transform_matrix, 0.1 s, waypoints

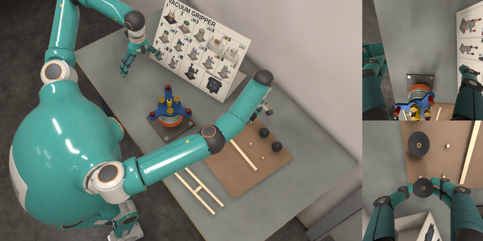R 675 -171 74, 0 0 -100, -99 -11 0, 32, tips 0 -25 145, 12 23 147, -12 24 147. L 384 218 164, -1 0 -100, 100 9 -1, 126, tips 0 84 140, 12 -83 141, -12 -83 141. Base. Camera 63 -672 1284, 25 44 -86, 87 -50 0
right matrix: 0.105 -0.994 0.000 0.675 -0.994 -0.105 -0.003 -0.171 0.003 0.000 -1.000 0.074; gripper: 0.032; thumb: 0.000 -0.025 0.145; index: 0.012 0.023 0.147; middle: -0.012 0.024 0.147
left matrix: -0.086 0.996 -0.010 0.384 0.996 0.086 0.001 0.218 0.002 -0.009 -1.000 0.164; gripper: 0.126; thumb: 0.000 0.084 0.140; index: 0.012 -0.083 0.141; middle: -0.012 -0.083 0.141
base: 0.000 0.000 0.000

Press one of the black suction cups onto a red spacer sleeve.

right matrix: 0.105 -0.994 -0.001 0.660 -0.994 -0.105 -0.002 -0.165 0.002 0.001 -1.000 0.093; gripper: 0.017; thumb: 0.000 -0.019 0.144; index: 0.012 0.018 0.146; middle: -0.012 0.020 0.146
left matrix: -0.083 0.997 -0.003 0.384 0.997 0.083 0.001 0.218 0.001 -0.003 -1.000 0.164; thumb: 0.000 0.085 0.140; index: 0.012 -0.082 0.142; middle: -0.012 -0.083 0.142
